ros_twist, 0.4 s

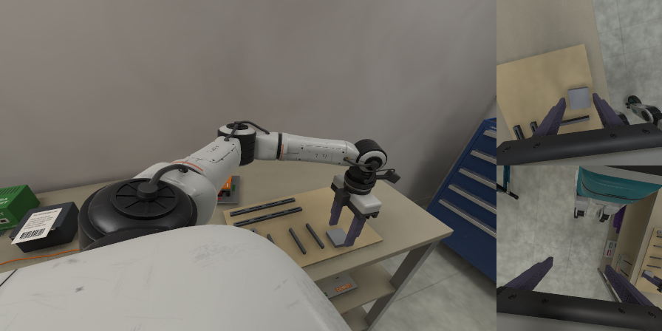R 371 -104 1205, 0 0 -100, 0 100 0, 128. L 500 378 894, 0 0 -100, -12 -99 0, 67. Base. Head 70 33. Camera 101 84 1393, 29 79 -54, 94 -34 0

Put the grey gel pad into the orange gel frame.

right_twist: {linear: {x: 0.000, y: 0.000, z: 0.000}, angular: {x: 0.00, y: 0.00, z: 0.00}}
right_gripper: {position: 0.128}
left_twist: {linear: {x: 0.002, y: 0.000, z: -0.034}, angular: {x: 0.00, y: 0.00, z: 0.00}}
left_gripper: {position: 0.067}
cmd_vel: {linear: {x: 0.000, y: 0.000}, angular: {z: 0.000}}
head: {pan: 0.00, tilt: 0.00}
